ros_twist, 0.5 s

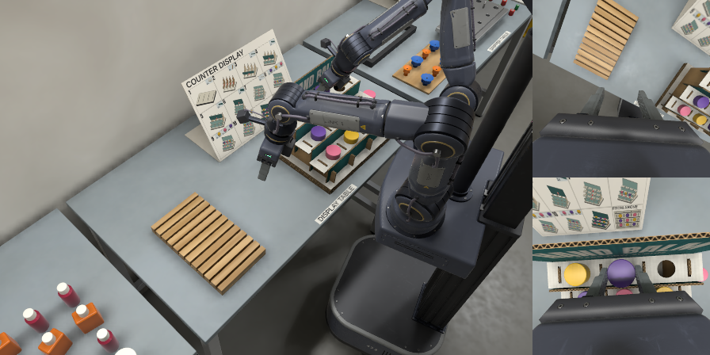R 468 -123 216, 41 -11 -90, -26 -97 0, 48. L 434 335 327, 20 3 -98, 15 -99 0, 61. Base. Camera 97 983 1183, 29 -56 -78, -89 -46 0

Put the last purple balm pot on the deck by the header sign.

right_twist: {linear: {x: 0.001, y: 0.000, z: -0.053}, angular: {x: 0.00, y: 0.00, z: 0.00}}
right_gripper: {position: 0.038}
left_twist: {linear: {x: 0.000, y: 0.000, z: 0.000}, angular: {x: 0.00, y: 0.00, z: 0.00}}
left_gripper: {position: 0.061}
cmd_vel: {linear: {x: 0.000, y: 0.000}, angular: {z: 0.000}}
